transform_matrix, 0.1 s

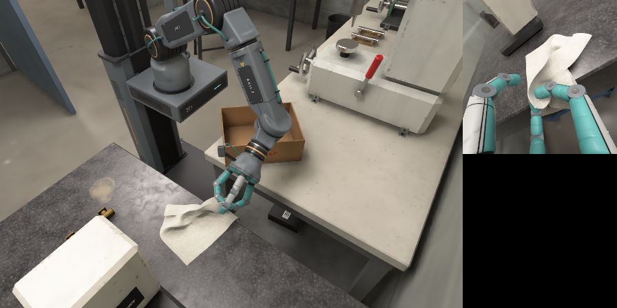R 585 -349 127, 0 -88 -48, -42 43 -80, 23, tips 0 -43 147, 6 -4 131, -7 -3 131. Camera 866 -655 771, -43 53 -73, 80 60 -3
matrix: -0.905 -0.425 -0.002 0.585 -0.201 0.433 -0.879 -0.349 0.374 -0.795 -0.477 0.127; gripper: 0.023; thumb: 0.000 -0.043 0.147; index: 0.006 -0.004 0.131; middle: -0.007 -0.003 0.131

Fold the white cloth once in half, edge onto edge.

matrix: -0.950 -0.311 -0.005 0.580 -0.151 0.477 -0.866 -0.354 0.272 -0.822 -0.500 0.141; gripper: 0.024; index: -0.008 -0.004 0.122; middle: 0.006 -0.004 0.122
